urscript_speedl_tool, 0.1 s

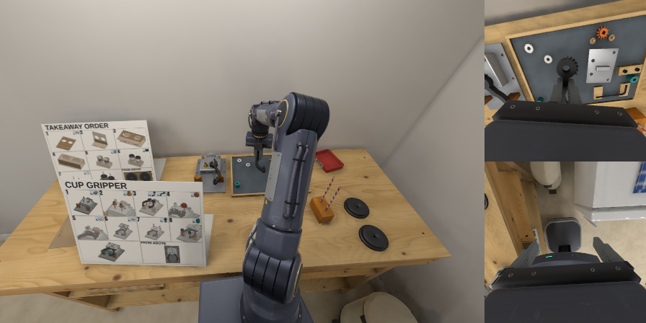R 405 434 -90, 0 100 0, 11 0 -99, 110. L 72 584 619, 0 100 1, 99 0 -17, 10. Base. Head 84 45. Camera 687, 0 71 71, 100 0 0

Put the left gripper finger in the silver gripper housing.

speedl(in_tool([0.000, 0.000, 0.000, 0.00, 0.00, 0.00]), a=5) # right
rq_move(0) # right
speedl(in_tool([-0.056, -0.169, -0.018, 0.00, 0.00, 0.18]), a=5) # left
rq_move(254) # left
set_base([0.000, 0.000, 0.00])
set_head([0.00, 0.00])
